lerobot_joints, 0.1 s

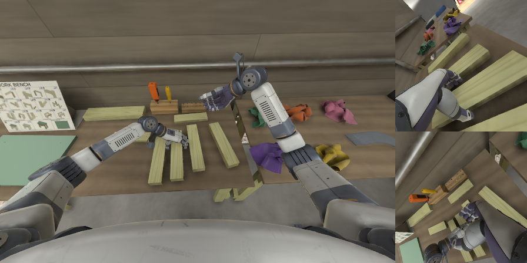R joints 47 22 -31 97 62 -86 109, 600 -29 304, -4 93 -35, 57 -27 -77, 59, tips 15 10 125, 21 84 125, 4 84 125, -12 85 122, -28 86 109. L joints 43 38 -61 87 83 -60 -52, 511 116 46, 0 0 -100, -10 99 0, 79, tips 15 0 125, 21 -94 125, 4 -94 125, -12 -95 122, -28 -96 107. Torso joints 739. Base. Head 0 52. Camera 125 0 683, 62 0 -79, 0 -100 0
{"right_j1.pos": 47.3, "right_j2.pos": 22.4, "right_j3.pos": -30.8, "right_j4.pos": 96.7, "right_j5.pos": 61.8, "right_j6.pos": -85.6, "right_j7.pos": 108.8, "right_grip.pos": 62, "right_thumb_x.pos": 15.1, "right_thumb_y.pos": 9.7, "right_thumb_z.pos": 124.5, "right_index_x.pos": 20.9, "right_index_y.pos": 84.1, "right_index_z.pos": 125.4, "right_middle_x.pos": 4.2, "right_middle_y.pos": 83.8, "right_middle_z.pos": 125.1, "right_ring_x.pos": -12.1, "right_ring_y.pos": 84.6, "right_ring_z.pos": 121.8, "right_little_x.pos": -27.8, "right_little_y.pos": 86.3, "right_little_z.pos": 108.9, "left_j1.pos": 42.7, "left_j2.pos": 37.7, "left_j3.pos": -60.6, "left_j4.pos": 87.1, "left_j5.pos": 83.0, "left_j6.pos": -59.6, "left_j7.pos": -51.9, "left_grip.pos": 83, "left_thumb_x.pos": 14.6, "left_thumb_y.pos": 0.5, "left_thumb_z.pos": 124.8, "left_index_x.pos": 21.1, "left_index_y.pos": -93.9, "left_index_z.pos": 125.3, "left_middle_x.pos": 4.1, "left_middle_y.pos": -94.1, "left_middle_z.pos": 125.2, "left_ring_x.pos": -12.4, "left_ring_y.pos": -95.1, "left_ring_z.pos": 121.5, "left_little_x.pos": -28.2, "left_little_y.pos": -95.7, "left_little_z.pos": 106.8, "t1.pos": 738.9, "forward.pos": 0.0, "left.pos": 0.0, "turn_left.pos": 0.0, "pan.pos": 0.0, "tilt.pos": 52.0}

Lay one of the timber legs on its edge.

{"right_j1.pos": 47.3, "right_j2.pos": 22.4, "right_j3.pos": -30.8, "right_j4.pos": 96.7, "right_j5.pos": 61.8, "right_j6.pos": -85.6, "right_j7.pos": 108.8, "right_grip.pos": 62, "right_thumb_x.pos": 15.3, "right_thumb_y.pos": 9.9, "right_thumb_z.pos": 124.5, "right_index_x.pos": 20.9, "right_index_y.pos": 84.2, "right_index_z.pos": 125.4, "right_middle_x.pos": 4.2, "right_middle_y.pos": 83.9, "right_middle_z.pos": 125.8, "right_ring_x.pos": -12.1, "right_ring_y.pos": 84.4, "right_ring_z.pos": 121.8, "right_little_x.pos": -27.9, "right_little_y.pos": 86.3, "right_little_z.pos": 108.9, "left_j1.pos": 41.4, "left_j2.pos": 36.5, "left_j3.pos": -60.9, "left_j4.pos": 84.6, "left_j5.pos": 82.7, "left_j6.pos": -58.1, "left_j7.pos": -54.2, "left_grip.pos": 83, "left_thumb_x.pos": 14.8, "left_thumb_y.pos": 0.8, "left_thumb_z.pos": 124.7, "left_index_x.pos": 21.0, "left_index_y.pos": -94.5, "left_index_z.pos": 125.4, "left_middle_x.pos": 4.1, "left_middle_y.pos": -94.2, "left_middle_z.pos": 125.2, "left_ring_x.pos": -12.5, "left_ring_y.pos": -95.6, "left_ring_z.pos": 121.6, "left_little_x.pos": -28.2, "left_little_y.pos": -95.4, "left_little_z.pos": 106.4, "t1.pos": 739.0, "forward.pos": 0.0, "left.pos": 0.1, "turn_left.pos": 0.0, "pan.pos": -0.2, "tilt.pos": 52.0}
